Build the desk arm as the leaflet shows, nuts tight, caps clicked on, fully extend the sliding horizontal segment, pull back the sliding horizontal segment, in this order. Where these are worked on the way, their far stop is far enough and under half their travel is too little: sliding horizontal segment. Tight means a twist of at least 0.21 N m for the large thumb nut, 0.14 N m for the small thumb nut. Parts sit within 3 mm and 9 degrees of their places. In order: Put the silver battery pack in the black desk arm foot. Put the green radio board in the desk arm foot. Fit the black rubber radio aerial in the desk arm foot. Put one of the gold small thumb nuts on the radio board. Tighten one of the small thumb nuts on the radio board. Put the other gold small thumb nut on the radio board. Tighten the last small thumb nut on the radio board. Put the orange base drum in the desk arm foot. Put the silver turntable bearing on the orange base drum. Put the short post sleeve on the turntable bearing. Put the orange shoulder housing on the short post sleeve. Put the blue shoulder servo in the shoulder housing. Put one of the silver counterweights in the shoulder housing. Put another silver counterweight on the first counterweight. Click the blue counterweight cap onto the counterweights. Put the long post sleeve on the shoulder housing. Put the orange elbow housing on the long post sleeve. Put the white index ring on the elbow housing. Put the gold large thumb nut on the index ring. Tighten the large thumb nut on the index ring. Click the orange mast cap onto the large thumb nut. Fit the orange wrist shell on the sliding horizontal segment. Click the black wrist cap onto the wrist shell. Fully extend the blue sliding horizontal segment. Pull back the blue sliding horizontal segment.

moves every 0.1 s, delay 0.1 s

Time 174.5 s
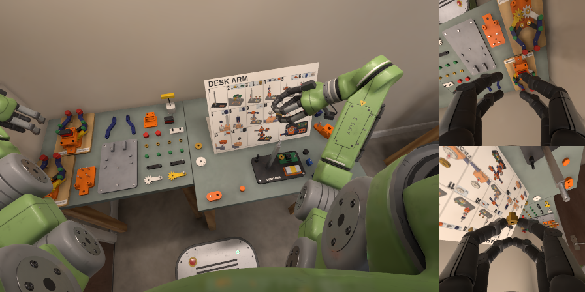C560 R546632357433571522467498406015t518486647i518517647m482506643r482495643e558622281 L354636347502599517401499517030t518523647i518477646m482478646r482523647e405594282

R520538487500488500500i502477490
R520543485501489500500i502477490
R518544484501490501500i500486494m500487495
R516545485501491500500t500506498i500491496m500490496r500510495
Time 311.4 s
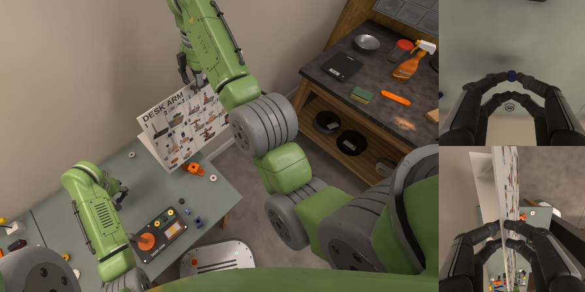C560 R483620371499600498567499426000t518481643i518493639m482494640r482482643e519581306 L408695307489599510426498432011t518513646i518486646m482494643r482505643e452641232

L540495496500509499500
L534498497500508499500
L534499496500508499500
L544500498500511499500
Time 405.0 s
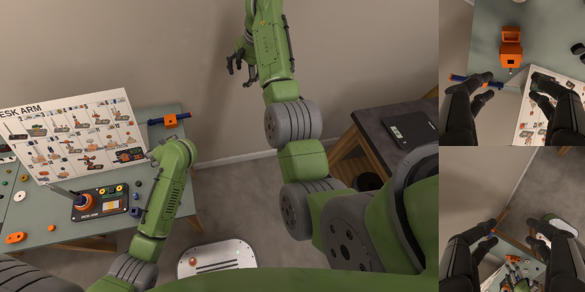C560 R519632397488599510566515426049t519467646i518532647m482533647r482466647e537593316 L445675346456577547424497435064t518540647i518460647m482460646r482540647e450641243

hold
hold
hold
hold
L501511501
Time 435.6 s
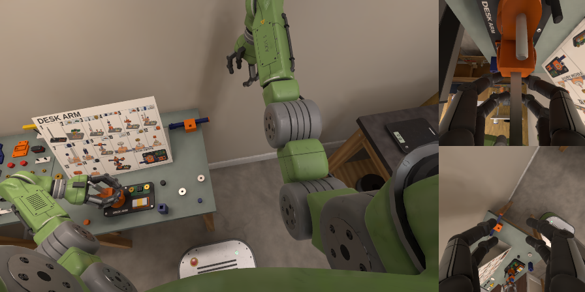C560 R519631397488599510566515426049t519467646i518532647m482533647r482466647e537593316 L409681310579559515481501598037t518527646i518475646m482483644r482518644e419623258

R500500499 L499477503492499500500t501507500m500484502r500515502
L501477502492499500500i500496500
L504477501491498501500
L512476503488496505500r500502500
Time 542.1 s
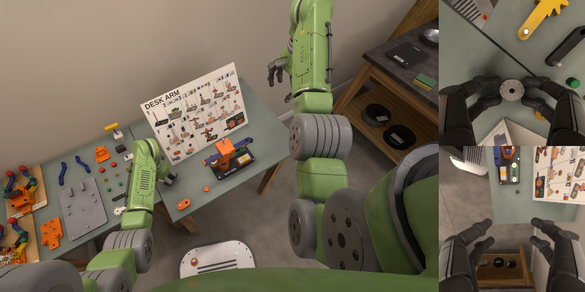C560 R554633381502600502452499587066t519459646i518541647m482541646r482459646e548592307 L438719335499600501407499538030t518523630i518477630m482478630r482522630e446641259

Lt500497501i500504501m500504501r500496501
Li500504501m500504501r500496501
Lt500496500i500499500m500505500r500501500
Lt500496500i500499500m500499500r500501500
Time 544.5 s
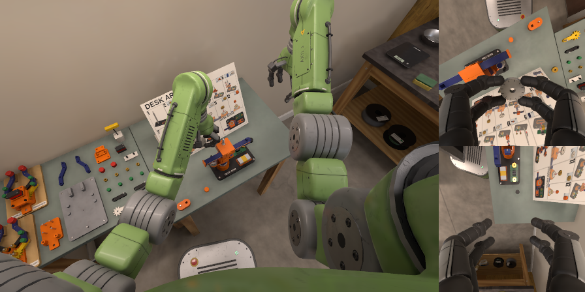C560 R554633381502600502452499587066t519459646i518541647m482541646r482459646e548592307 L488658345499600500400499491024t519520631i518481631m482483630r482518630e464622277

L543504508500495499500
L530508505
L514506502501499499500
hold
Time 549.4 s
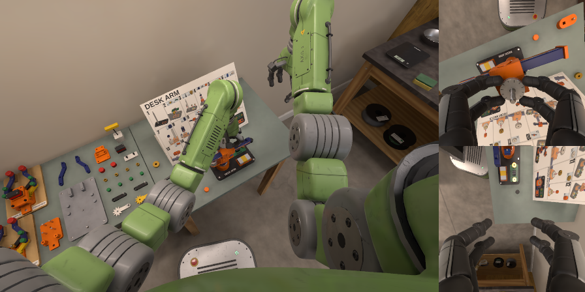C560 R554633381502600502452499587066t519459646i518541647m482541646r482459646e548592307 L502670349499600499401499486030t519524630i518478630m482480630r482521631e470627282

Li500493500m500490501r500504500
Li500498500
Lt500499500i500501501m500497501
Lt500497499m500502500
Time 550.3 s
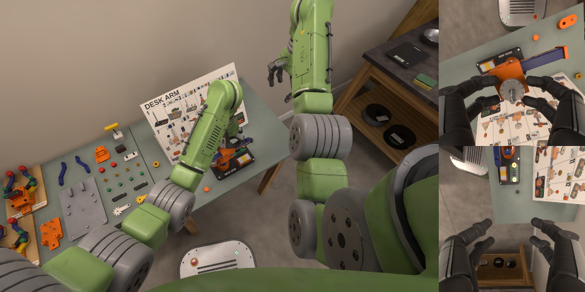C560 R554633381502600502452499587066t519459646i518541647m482541646r482459646e548592307 L502670349499600499401499486039t519528631i518473630m482473630r482526630e470627282

Li500507498m500507498
Li500504499m500506498r500496499
Lt500497499i500500501m500504499r500500501
L499498499t500499500m500501500r500501501
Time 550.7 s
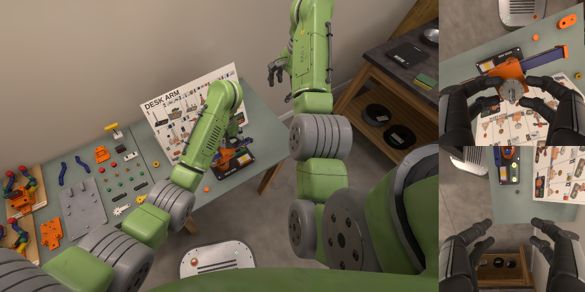C560 R554633381502600502452499587066t519459646i518541647m482541646r482459646e548592307 L502670349499600499401499486032t519527630i518479628m482473630r482519628e470627282

L499497497t500501500i500498500m500499500r500502500
L500494486t500502500i500497500m500498500r500503500
L499492473t500503500i500496500m500497500r500503500
L491491460500496500500t500503500i500496500m500497500r500502500
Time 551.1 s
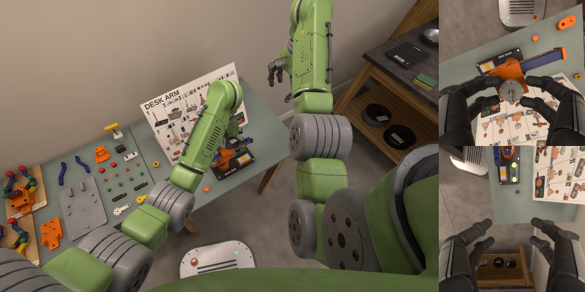C560 R554633381502600502452499587066t519459646i518541647m482541646r482459646e548592306 L502669346499600499401499486035t519528631i518477629m482472630r482523629e469628277

L482492454500491500500t500503500i500496500m500497500r500502499
L479495462500490500500t500501500i500495501r500506501
L481498475500492500500r500506501
L484500483499493501500i500497501r500505501
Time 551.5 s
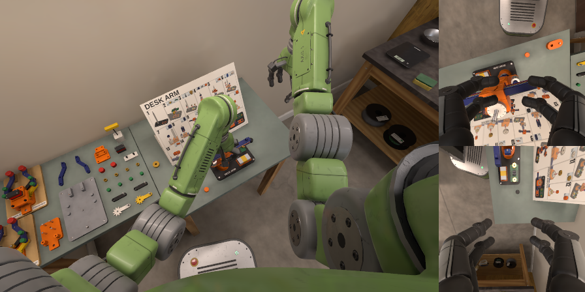C560 R554633381502600502452499587066t519459646i518541647m482541646r482459646e548592307 L496666331500600500403500476044t519531631i518472629m482469630r482527629e463632265

L486501485499493501500i500498501r500503501
L486500485499493500500
L482500482499492500500
L467500476500486501500
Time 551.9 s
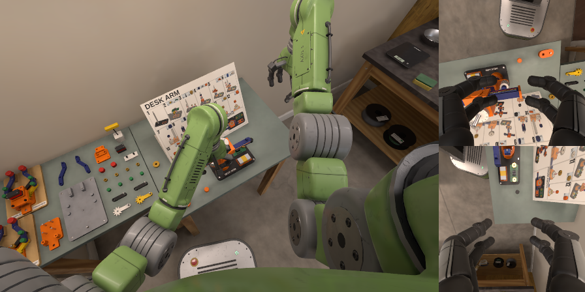C560 R554633381502600502452499587066t519459646i518541647m482541646r482459646e548592307 L490666324500600500406500467046t519531631i518469630m482469630r482531630e458631258

L451499473500479501500
L441499480500474500500
L437500492500472500500
L436502503499471501500
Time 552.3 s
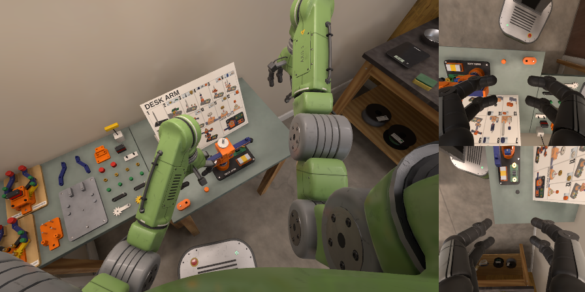C560 R554633381502600502452499587066t519459646i518541647m482541646r482459646e548592307 L470666316500600500420500440046t519531631i518469630m482469630r482531630e450632246

L437504510499470502500
L441511517500470502500
L447520522500470501500
L456532527500471501500
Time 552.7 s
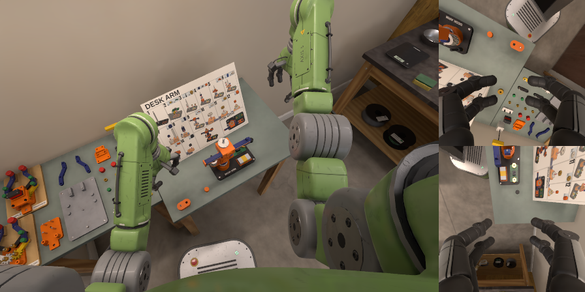C560 R554633381502600502452499587066t519459646i518541647m482541646r482459646e548592307 L446669321500600499451499413046t519531631i518469630m482469630r482531630e448635250

L466540532501472501500
L473545535501474502500
L477546536501476501500
L480546536501479501500
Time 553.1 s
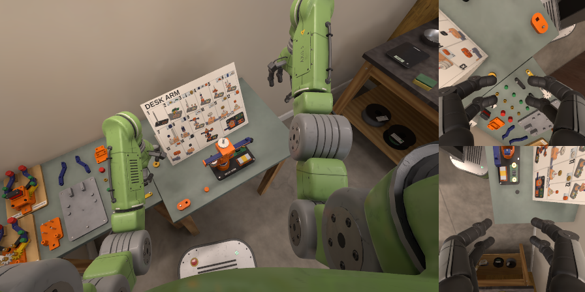C560 R554633381502600502452499587066t519459646i518541647m482541646r482459646e549592307 L433686333500600498488498401046t519531631i518469630m482469630r482531630e445641262

L482542535502482501500
L486534529503486501500
L490524521503491500500
L495513511502496500500
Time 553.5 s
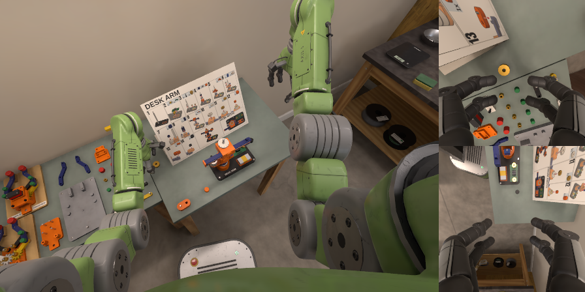C560 R554633381502600502452499587066t519459646i518541647m482541646r482459646e549592306 L426702345499600498511498401046t519531631i518469630m482469630r482531630e442639271

L498504504
hold
hold
hold
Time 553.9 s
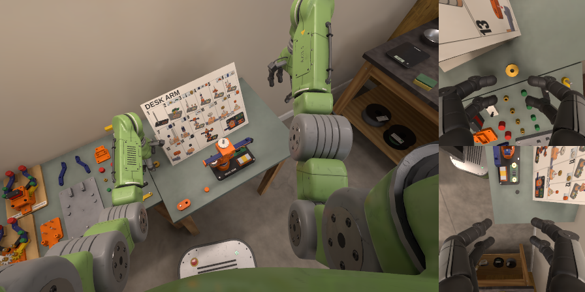C560 R554633381502600502452499587066t519459646i518541647m482541646r482459646e549592307 L425705348499600499513499401046t519531631i518469630m482469630r482531630e441638273

hold
hold
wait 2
L501499499
hold
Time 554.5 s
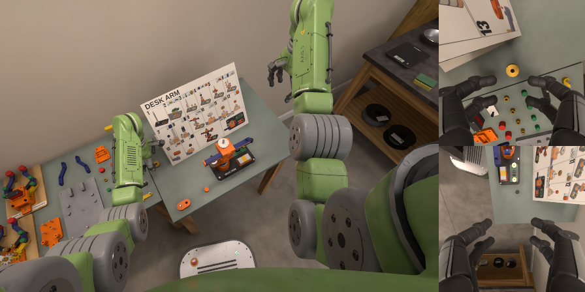C560 R554633381502600502452499587066t519459646i518541647m482541646r482459646e549592306 L425705348499600499513499401046t519531631i518469630m482469630r482531630e441638272

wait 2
Lt499502502i500498502m500498502r500502502
Lt499510510i500489510m500489510r500511510
Lt500526516i500473516m500474516r500526516
Lt500534512i500468513m500469513r500531513
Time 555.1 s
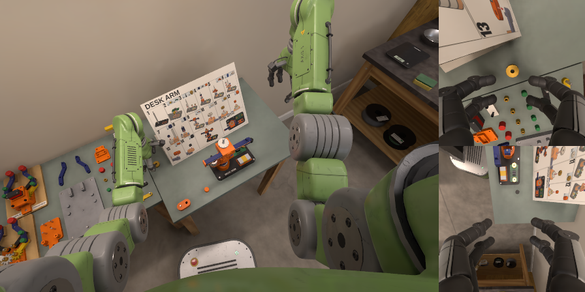C560 R554633381502600502452499587066t519459646i518541647m482541646r482459646e549592307 L425705348499600499513499401061t518538638i518461638m482461638r482539638e441638273

Lt500529505i500474506m500475506r500526506
Lt500517500i500483500m500483500r500518500
hold
Lm500496500
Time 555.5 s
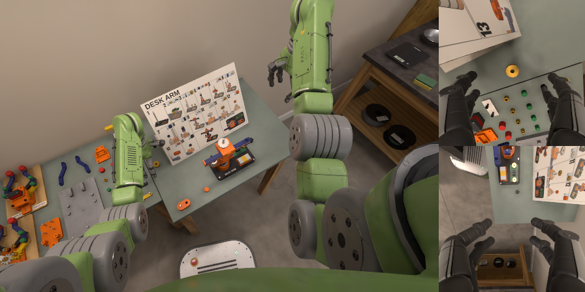C560 R554633381502600502452499587066t519459646i518541647m482541646r482459646e549592307 L425705348499600499513499401126t518573647i518428647m482429647r482572647e441638273

Li500499500r500501500
L500500499500497500500t500492500i500506500m500507500r500493500
L500501498500493500500t500487500i500512500m500512500r500487500
L499501497500490500500t500489500i500512500m500511500r500488500
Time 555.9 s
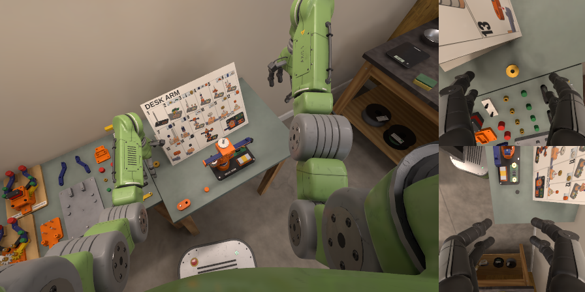C560 R554633381502600502452499587066t519459646i518541647m482541646r482459646e549592307 L425705348499600499518499402117t518566647i518433647m482434647r482567647e441638273

L499500497500489500500t500492500i500511500m500511500r500489500
L500500497500489500500t500495500i500512500m500511500r500488500
L500501496501489500500t500496500i500512500m500511500r500488500
L499502496501489500500t500495500i500512500m500511500r500488500
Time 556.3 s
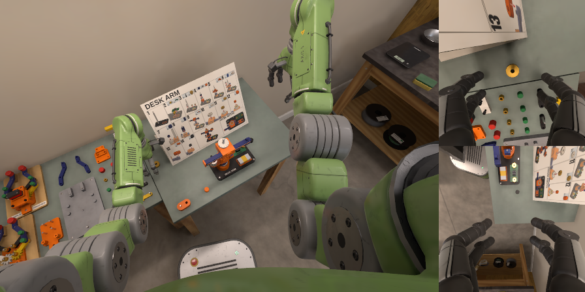C560 R554633381502600502452499587066t519459646i518541647m482541646r482459646e549592307 L425705347500600499533499406093t518557647i518448647m482447647r482552647e442639272

L499501497500489500500t500493500i500512500m500511500r500488500
L500501498500489500500t500492500i500512500m500511500r500488500
L500501497500489500500t500491500i500511500m500512500r500489500
L500506497500492500500t500491500i500505500m500505500r500495500
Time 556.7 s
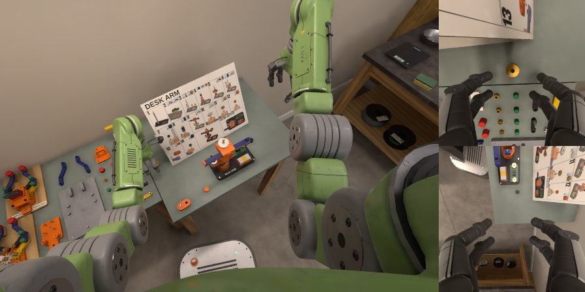C560 R554633381502600502452499587066t519459646i518541647m482541646r482459646e549592307 L425706346500600499547499412069t518548647i518462647m482461647r482538647e442639271

L500513497t500491500i500504500m500505500r500496500
L500518498t500491500m500503500
L500519499t500497499i500507499m500507499r500493499
L499514499t500487497i500522495m500522495r500479495
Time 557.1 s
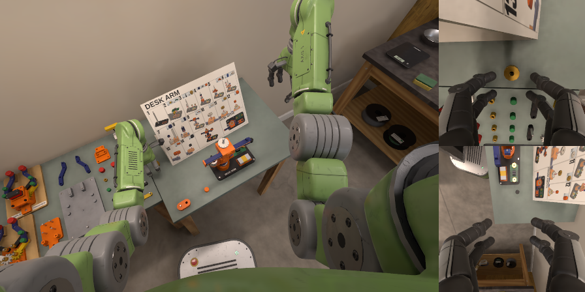C560 R554633381502600502452499587066t519459646i518541647m482541646r482459646e549592307 L425713345500600499550499413054t518537647i518467647m482466647r482533646e441639271

L499506499t500499500i500501500m500501500r500499500
L500501499t500499500i500493501m500494501r500507501
Lt500502501
hold
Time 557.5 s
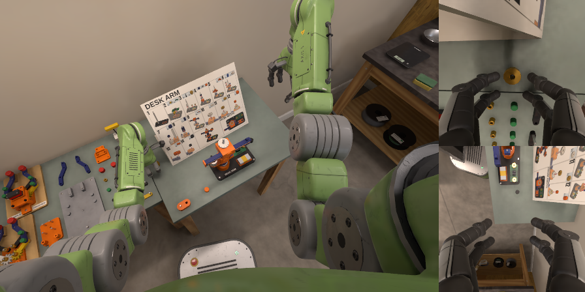C560 R554633381502600502452499587066t519459646i518541647m482541646r482459646e549592306 L425715345500600499550499413049t518534646i518468646m482468646r482532646e441639271

hold
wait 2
L500499500t500495500i500505500m500505500r500495500
L501499500t500489500i500511500m500511500r500489500
L501499500t500488500i500512500m500512500r500489500
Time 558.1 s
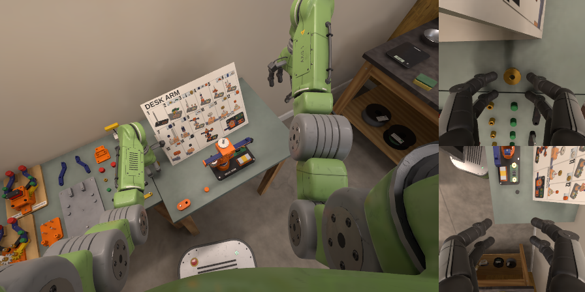C560 R554633381502600502452499587066t519459646i518541647m482541646r482459646e549592307 L425715346500600499550499413041t518528647i518471646m482471647r482529646e441639272

Lt500488500i500512500m500512500r500489500
Lt500498499i500503499m500503499r500497499
Lt500494498i500509497m500509497r500491497
Lt500489495i500517493m500515494r500485494
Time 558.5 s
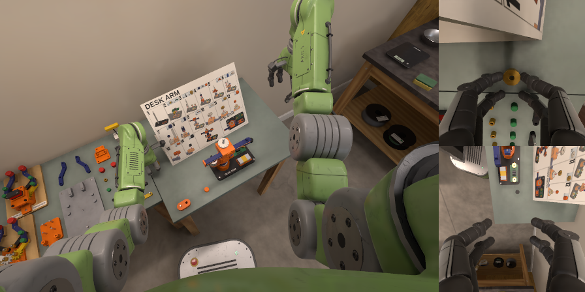C560 R554633381502600502452499587066t519459646i518541647m482541646r482459646e549592307 L426715346500600499550499413026t518521646i518479646m482482645r482519645e441639272

Lt500485495i500520493m500518493r500482494
Lt500486495i500519493m500512495r500488496
Lt500484495i500521493m500507498r500493498
L500497499
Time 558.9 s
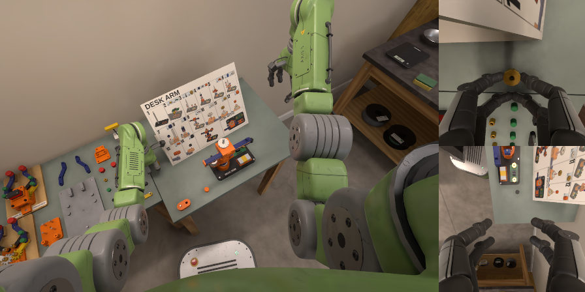C560 R554633381502600502452499587066t519459646i518541647m482541646r482459646e549592307 L426715346500600499550499413023t518519646i518479646m482494641r482506641e441639272

L502488498i500522492
L505476497
L513464495500502500500
L521456492500505499500
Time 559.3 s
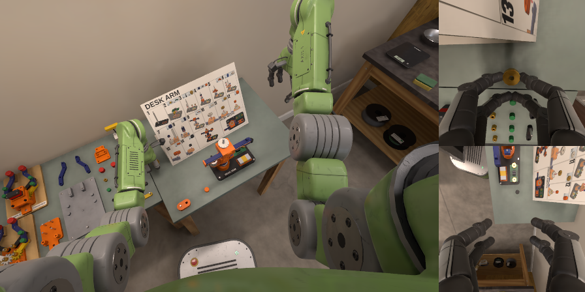C560 R554633381502600502452499587066t519459646i518541647m482541646r482459646e549592306 L428706345500600499549500413023t518519647i518479646m482494642r482507642e443640269

L528451490500508500500
L533450489499510500500
L535450489499511500500
L534451490499512499500
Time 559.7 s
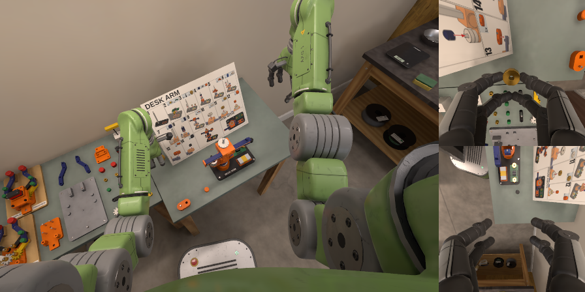C560 R554633381502600502452499587066t519459646i518541647m482541646r482459646e548592307 L440686341499600500537500407023t518519647i518479646m482494642r482507642e446640266

L527459491499510499500
L520468493499508499500
L517473495499507500500
L518473496499508500500
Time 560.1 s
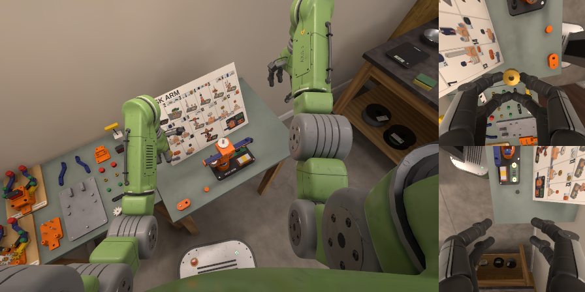C560 R554633381502600502452499587066t519459646i518541647m482541646r482459646e548592307 L450672338500600500525500403023t518519647i518479646m482494642r482507642e449637266

L525468495499510500500
L535462494499512499500
L546462498499513499500
L553468504500513500500
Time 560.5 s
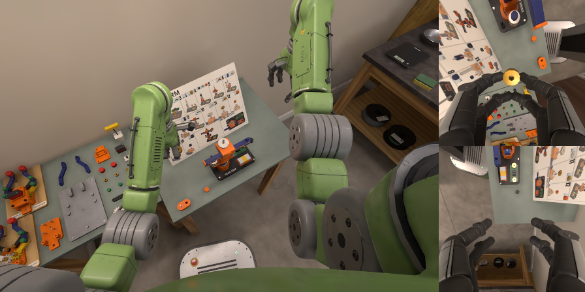C560 R554633381502600502452499587066t519459646i518541647m482541646r482459646e549592307 L463658337500600499510499400023t518519647i518479646m482494642r482507642e453623267

L556480512500512500500
L556490518500511499500
L554497521500510499500
L550501519501508499500
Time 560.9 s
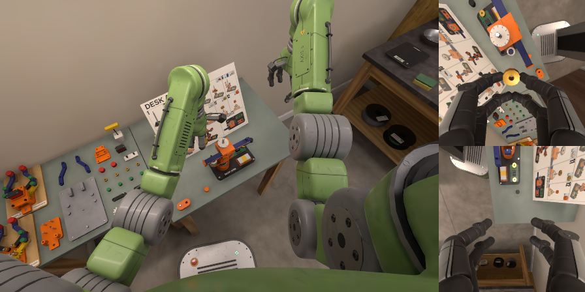C560 R554633381502600502452499587066t519459646i518541647m482541646r482459646e548592307 L486653344499600498493498400023t518519647i518479646m482494642r482507642e463617277

L538504514501505499500
L525506509501503499500
L511504503
L503501500
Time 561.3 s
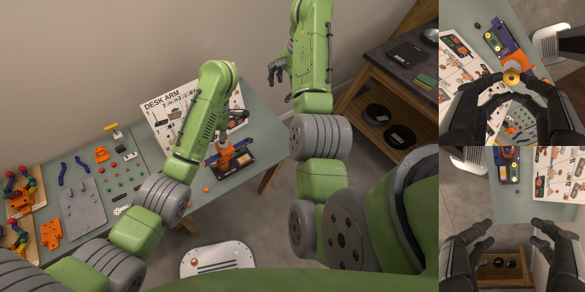C560 R553633381502600502452499587066t519459646i518541647m482541646r482459646e548592306 L498656348499600498488498401023t518519647i518479646m482494642r482507642e469618282

hold
L498499499501500499500
Le497480496
hold
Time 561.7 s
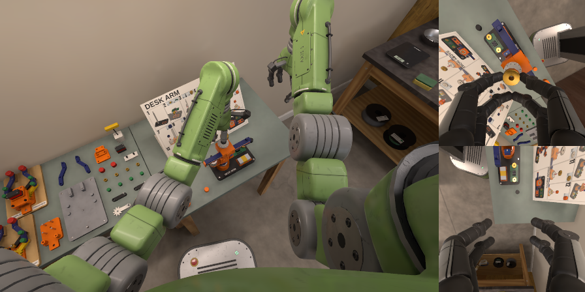C560 R554633381502600502452499587066t519459646i518541647m482541646r482459646e548592307 L498656348500600499488499401023t518519647i518479646m482494642r482507642e469619282

hold
Le498478497
Le498478497
Le498478497
Le498478497
Le498478497
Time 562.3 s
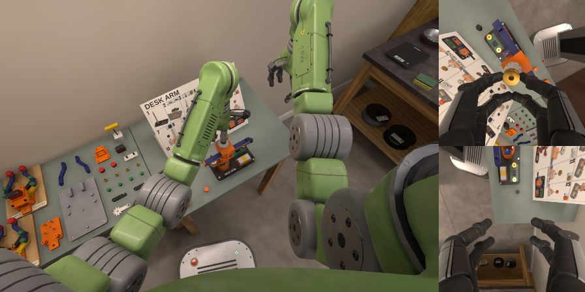C560 R554633381502600502452499587066t519459646i518541647m482541646r482459646e548592306 L498656348500600499488499401023t518519647i518479646m482494642r482507642e469619282

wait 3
L498500498
L497501496499501501500
L497502495
L498503496
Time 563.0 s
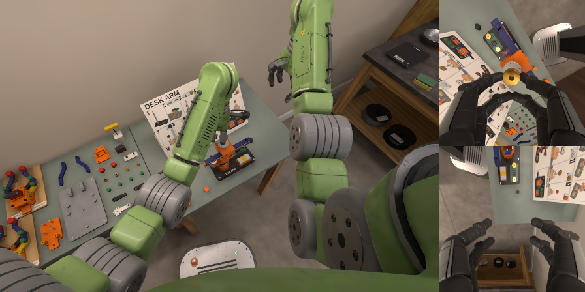C560 R554633381502600502452499587066t519459646i518541647m482541646r482459646e548592307 L497656348499600498487498401023t518519647i518479646m482494642r482507642e469619282

L499504498e499500499
Re500500502 L499505499e499498499
L499505499e499499499
L499507498
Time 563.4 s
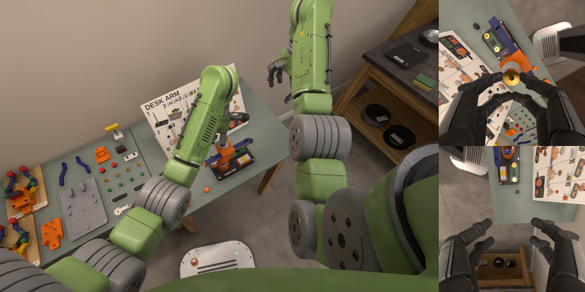C560 R554634381502600502452499587066t519459646i518541647m482541646r482459646e548593307 L497660348499600498487498401023t518518647i518479646m482494642r482507642e468620281

L499506498
L499504498
L499504498
L499504498
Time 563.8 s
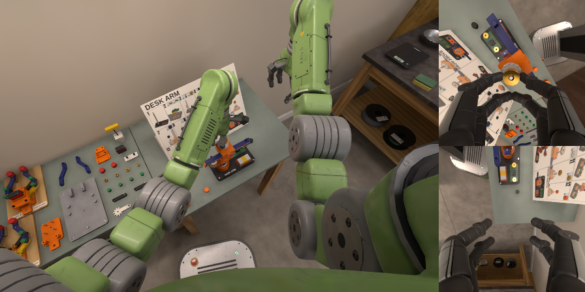C560 R554634381502600502452499587066t519459646i518541647m482541646r482459646e548593306 L497662348499600498487498401023t518518647i518479646m482494642r482507642e468621281

L499504498
L500504498
L499504498
L499499498
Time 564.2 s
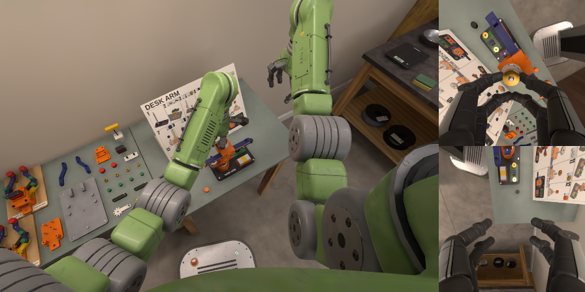C560 R554634381502600502452499587066t519459646i518541647m482541646r482459646e548593306 L497663348499600498487498401023t518518646i518479646m482494642r482507642e468622281

hold
hold
hold
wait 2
L499499499500504500500
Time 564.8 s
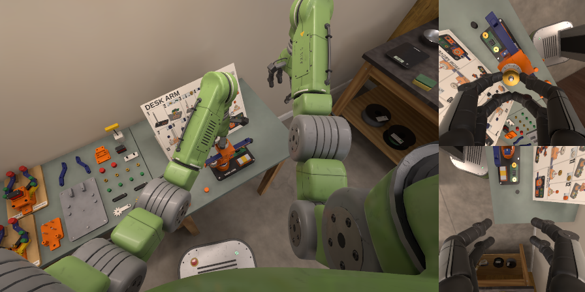C560 R554634381502600502452499587066t519459646i518541647m482541646r482459646e548593306 L497663348499600498487498401023t518518646i518479646m482494642r482507642e468622281

L500499501500523500500t500489495i500519493m500503498r500497498
L501499504500544500500t500490496i500517495m500501500r500499500
L503499505500557500500t500491496i500515495m500499500r500501500
L505500505500560500500
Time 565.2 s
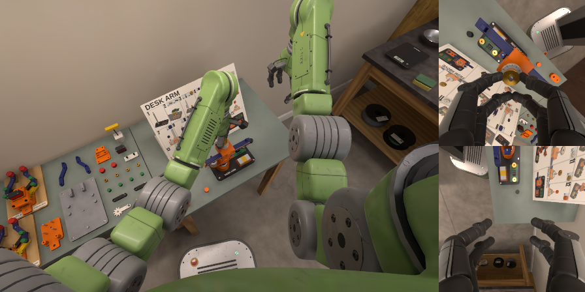C560 R554634381502600502452499587066t519459646i518541647m482541646r482459646e548593306 L498663350498600499449498414024t518518646i518478647m482494642r482507642e469619282

L507500503500560500500t500492497
L508500501500560499500t500490496i500518494m500502499r500497499
L509499499500560499500t500487495i500521493m500505498r500494498
L509499497500560500500i500521492m500506497r500493497
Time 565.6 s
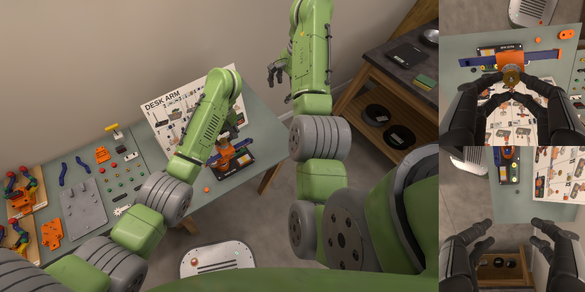C560 R554634381502600502452499587066t519459646i518541647m482541646r482459646e548593306 L501663353498600500402498481024t518519646i518479646m482493642r482507642e470616283

L509499495500559500500t500486494
L508499493500559500500t500486495m500505498r500495498
L508499491500560499500i500519493r500496498
L507499490500560499500
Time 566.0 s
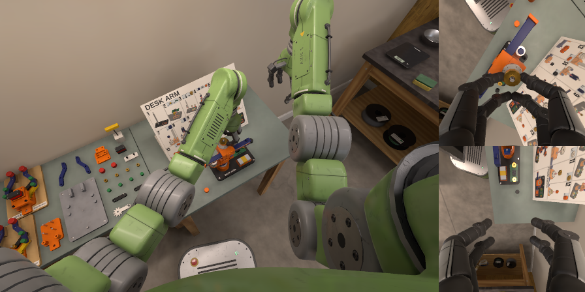C560 R554634381502600502452499587066t519459646i518541647m482541646r482459646e548593306 L505663352499600502420498560023t518520647i518481646m482494642r482506642e471613281

L505500489500560500500
L503500488500559500500i500516494
L501499488500559500500
L499500488499559500500i500515495m500504499r500497499
